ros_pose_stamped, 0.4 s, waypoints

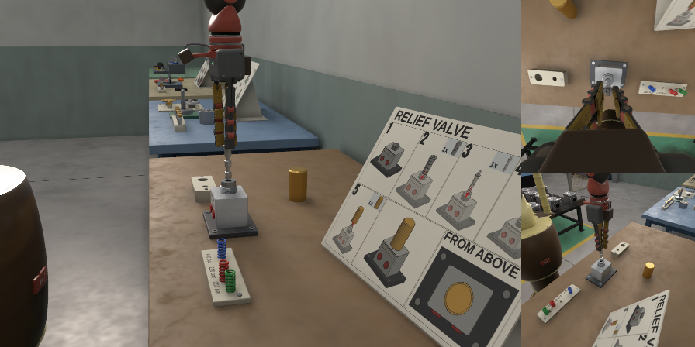R 551 149 1043, 0 1 -100, 27 -96 -1, 18. Camera 554 -854 1250, 6 96 -27, 100 -6 0
pose: {position: {x: 0.5514, y: 0.1492, z: 1.0425}, orientation: {x: -0.991, y: -0.134, z: -0.001, w: 0.003}}
gripper: {position: 0.0178}

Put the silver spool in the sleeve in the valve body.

pose: {position: {x: 0.5513, y: 0.1490, z: 1.0269}, orientation: {x: -0.991, y: -0.134, z: -0.002, w: 0.004}}
gripper: {position: 0.0097}
